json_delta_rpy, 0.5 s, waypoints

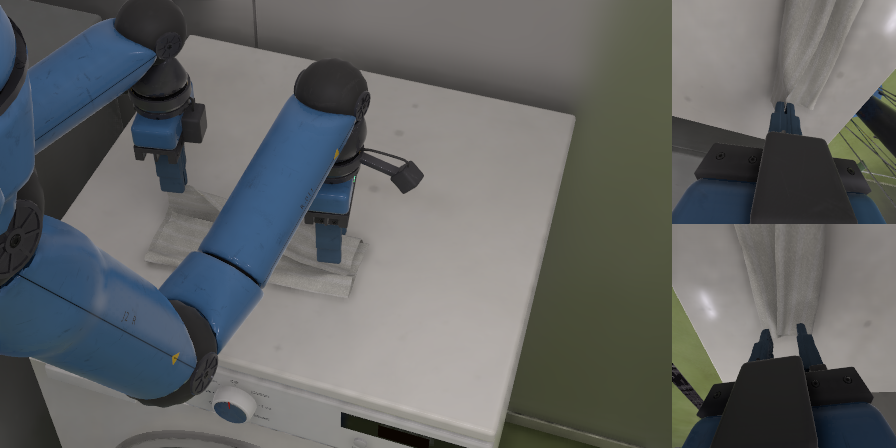R 534 -309 907, 0 0 -100, 98 17 0, 36. L 540 -104 936, 0 0 -100, -99 -17 0, 2. Camera -246 -562 1820, 65 21 -73, 31 -95 1

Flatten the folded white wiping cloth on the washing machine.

{"right": {"position": {"x": -0.5, "y": 1.4, "z": -0.7}, "rotation": {"roll": 0.3, "pitch": -0.5, "yaw": 0.0}}, "left": {"position": {"x": 0.2, "y": 0.0, "z": -1.1}, "grip": 0.05}}
